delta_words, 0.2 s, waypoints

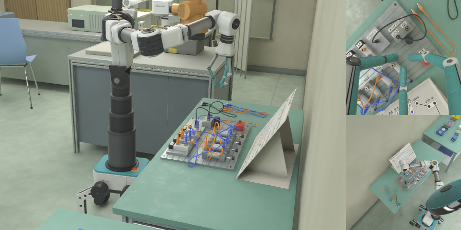R 230 554 1864, -7 99 9, 100 7 0, 20, tips 0 -16 199, 14 8 199, -14 8 199. Base. Camera 787, 1 36 93, 100 -3 0

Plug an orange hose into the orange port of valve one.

R left 3 away 65 cw 3 tipleft 4 open 1t500500500i500500500m500500500 B500500500
